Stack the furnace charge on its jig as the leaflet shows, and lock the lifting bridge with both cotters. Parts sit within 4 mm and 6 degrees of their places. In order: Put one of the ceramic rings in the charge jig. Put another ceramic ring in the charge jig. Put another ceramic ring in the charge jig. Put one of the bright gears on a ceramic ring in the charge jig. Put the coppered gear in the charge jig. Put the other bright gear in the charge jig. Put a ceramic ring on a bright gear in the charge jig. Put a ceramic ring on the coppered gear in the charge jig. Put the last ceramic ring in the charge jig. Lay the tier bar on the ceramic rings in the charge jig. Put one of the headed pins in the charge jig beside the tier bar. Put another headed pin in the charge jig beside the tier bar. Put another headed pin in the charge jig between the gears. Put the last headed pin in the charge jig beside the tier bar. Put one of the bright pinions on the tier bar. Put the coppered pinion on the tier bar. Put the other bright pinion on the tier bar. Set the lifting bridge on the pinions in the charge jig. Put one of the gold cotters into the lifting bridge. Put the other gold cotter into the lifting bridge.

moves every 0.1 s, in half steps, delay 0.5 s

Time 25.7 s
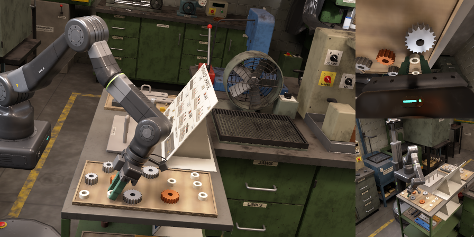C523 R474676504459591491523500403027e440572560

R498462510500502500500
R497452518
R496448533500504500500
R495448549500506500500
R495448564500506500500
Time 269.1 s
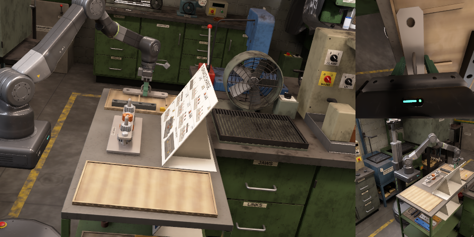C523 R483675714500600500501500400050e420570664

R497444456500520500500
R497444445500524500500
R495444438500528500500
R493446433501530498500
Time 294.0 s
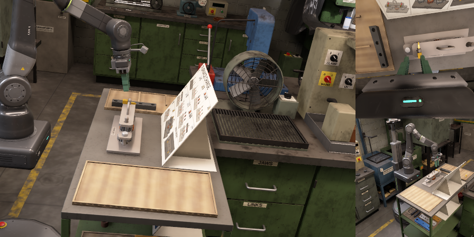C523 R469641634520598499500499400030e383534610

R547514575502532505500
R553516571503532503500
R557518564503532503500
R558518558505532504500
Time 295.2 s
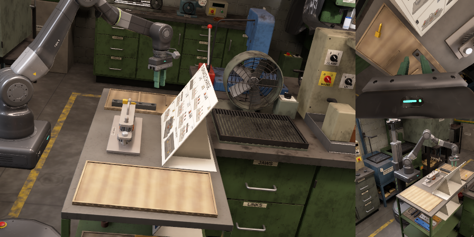C523 R502651678506600495436500423030e422557643

R556522523504526501500
R554522516504524500500
R550526508504522500500
R547530505502518501500
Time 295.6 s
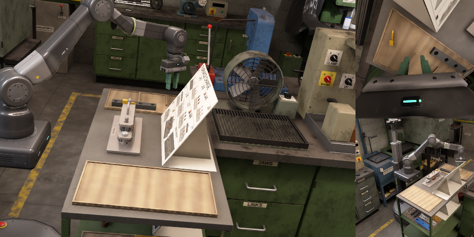C523 R516655688502600497420500440030e434571651

R537532503502514501500
R527530502503510499500
R515522499
R507516498
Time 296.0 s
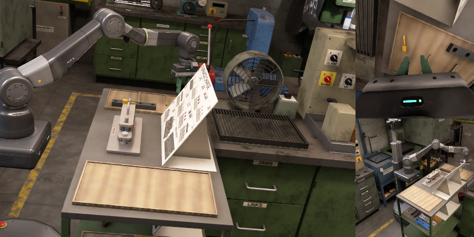C523 R528661692501600499410500457030e444586655

R501512498500500500500
R499506497
R499502497
hold
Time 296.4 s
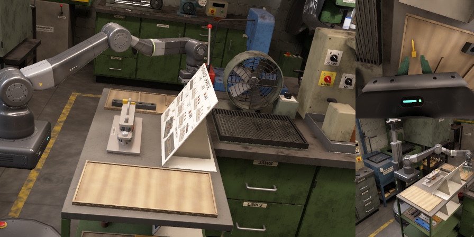C523 R535668693500600500407500464030e450597656

hold
hold
hold
R497498497
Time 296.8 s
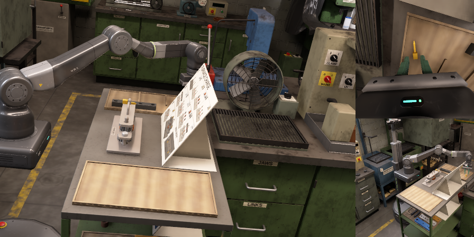C523 R535670693500600500407500464030e451599656

R495496496
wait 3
R496502499
R496508499
R496514500
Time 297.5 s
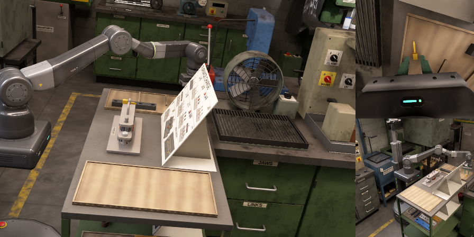C523 R535670692500600500407500464030e450598656

R496520500
R497520501
R498518499
R499512497
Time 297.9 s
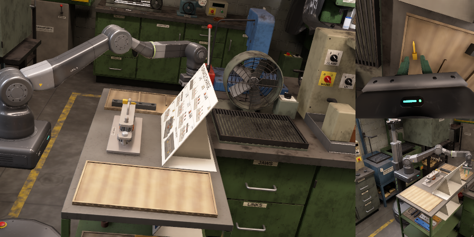C523 R535671693500600500407500464030e450598656

R499506497
hold
hold
R497498497500500500477
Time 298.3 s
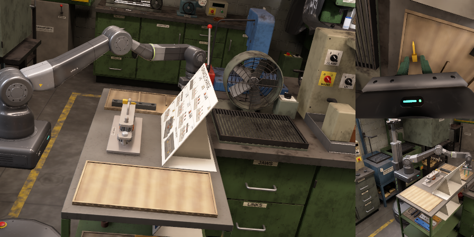C523 R534675693500600500407500464030e451600657

hold
hold
hold
hold
hold
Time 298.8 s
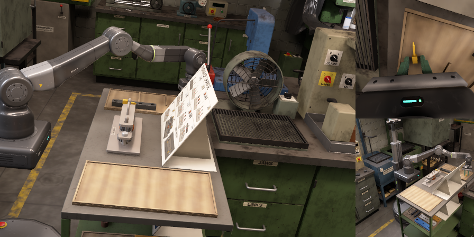C523 R534676693500600500407500464030e451600657

R499492497
R496484499
R490474498
R482466497500496500500
R470452495500492500500
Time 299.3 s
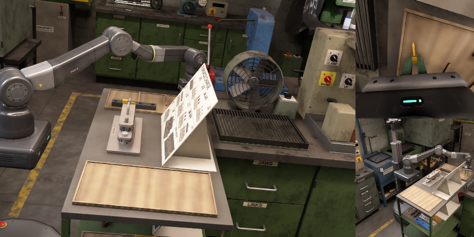C523 R534677693500600499407500464013e451600657

R456444492500488500500
R441442487500484500500
R428448482500480500500
R419454476500478500500
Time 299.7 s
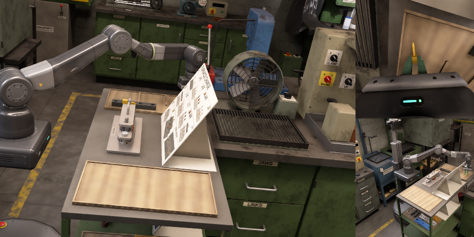C523 R533672693500600499407500462013e449596656

R413460470500478500500
R415468460500478500500
R417472454499478502500
R415472447499478502500
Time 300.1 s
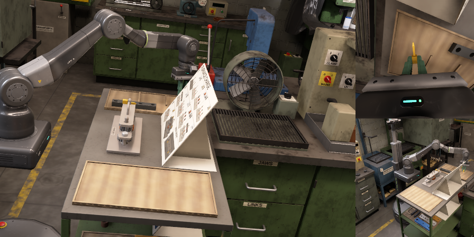C523 R521661691501600500412500452013e439578653

R413472446499478502500
R413472446500478500500
R418474446500478500500
R420476440499478502500
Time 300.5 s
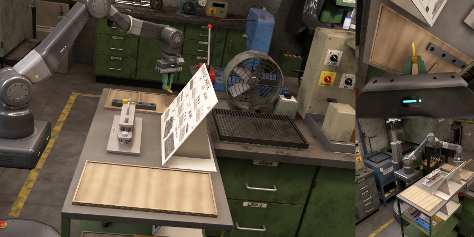C523 R502654683501600500422501438013e425560645

R422480433499478502500
R429484427500478500500
R434488424498478499500
R437488421497478501500
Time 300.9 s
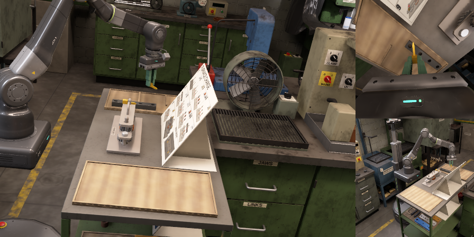C523 R484648671501600500434501425013e410547634

R438486419499478502500
R443490417500478500500
R452494416500478500500
R465496415497478501500
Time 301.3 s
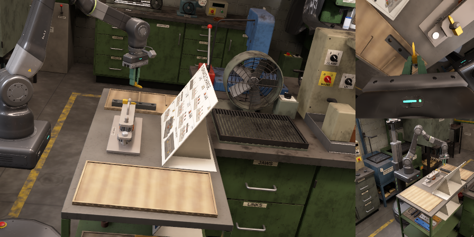C523 R468645656501600500447501415013e396538623

R480498411497478501500
R492506405498478499500
R500510402500478500500
R505512400497478501500
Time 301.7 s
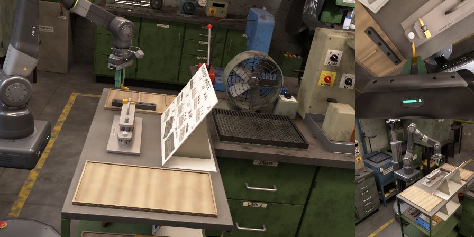C523 R456643638501600500463501407013e383534611

R508512398498478499500
R510514397498478499500
R514512399498478499500
R515514414498482499500
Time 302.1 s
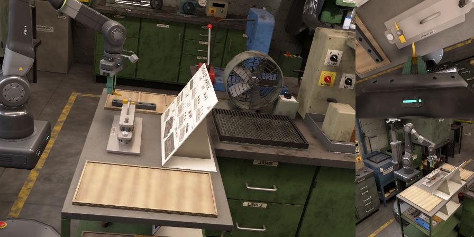C523 R453644618501600500479501402013e378533605

R512514432498486499500
R510514455498488499500
R509514471497492501500
R505512487
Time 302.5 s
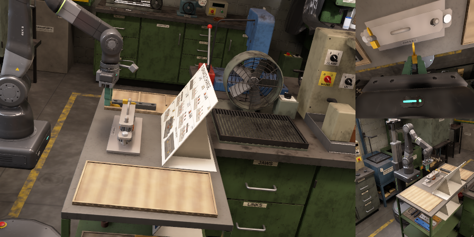C523 R455647596501600500496500400013e381533603

R503508497
hold
hold
hold
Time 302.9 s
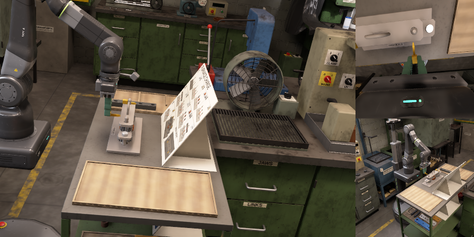C523 R457650585500600500505500400013e386534601

hold
hold
R499500502
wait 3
R502500501
R502502501
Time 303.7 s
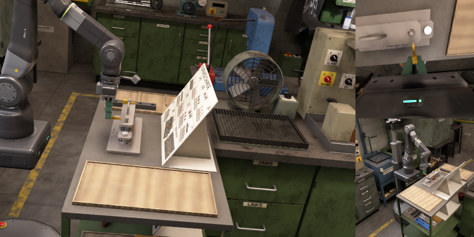C523 R458652585500600499505499400013e388534601

R503504503
R503504503
R504504501
R504504501
R504502501501500498500
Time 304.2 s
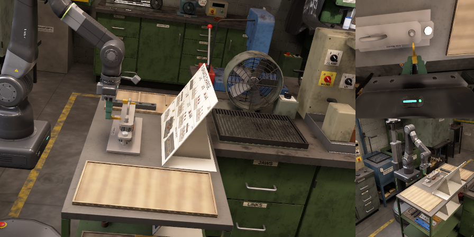C523 R458652585500600499505499400013e388534601

R505500504
R504500501
R504500501
R504500500
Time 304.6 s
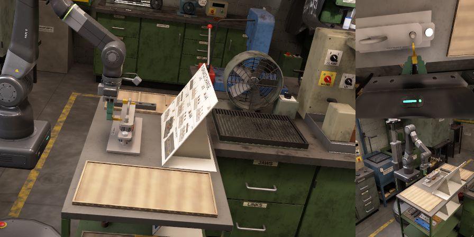C523 R459653585500600499505499400013e390534601

R503498499
hold
hold
hold
